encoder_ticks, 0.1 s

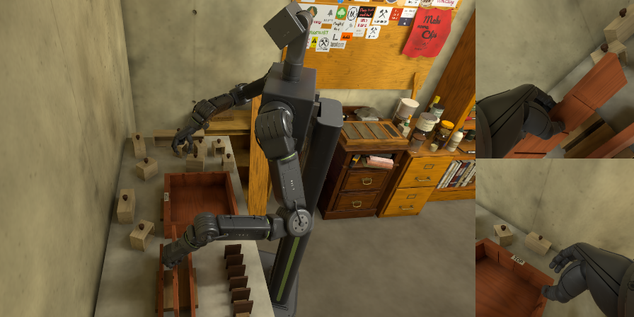R joints 44 30 -68 118 30 -70 60, 433 23 235, -10 24 -97, 93 38 0, 30, tips 13 18 104, 20 61 105, 5 61 105, -8 34 56, -18 33 50. L joints -28 16 42 118 34 -66 -5, 299 483 149, 1 0 -100, -93 -38 -1, 7, tips 13 -27 104, 20 -46 106, 5 -46 105, -8 -34 49, -18 -34 45. Torso joints 940. Base. Camera 43 1064 1068, 12 -78 -61, -97 -21 9
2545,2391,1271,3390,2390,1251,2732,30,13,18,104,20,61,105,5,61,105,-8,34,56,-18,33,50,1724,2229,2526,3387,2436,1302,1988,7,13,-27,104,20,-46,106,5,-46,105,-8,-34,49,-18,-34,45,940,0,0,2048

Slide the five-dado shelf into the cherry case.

2545,2391,1271,3390,2390,1251,2733,31,13,18,104,20,60,106,5,61,105,-8,34,56,-18,32,50,1721,2245,2544,3424,2449,1258,2009,0,15,-44,98,18,-37,102,4,-38,101,-8,-35,48,-18,-35,43,940,0,0,2048
